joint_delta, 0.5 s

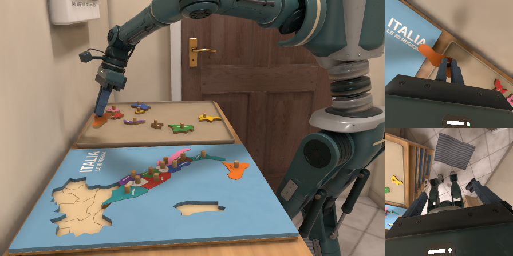R joints 96 34 -61 118 -69 115 -90, 332 -120 331, 0 0 -100, 0 -100 0, 110. L joints 38 100 -59 92 -106 64 -97, 323 667 106, 6 37 -93, 99 -17 0, 10. Torso joints 444. Base. Camera -607 1014 375, 77 -55 -32, -59 -81 0

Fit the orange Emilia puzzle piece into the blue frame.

L511655336538609313362490 B500500500
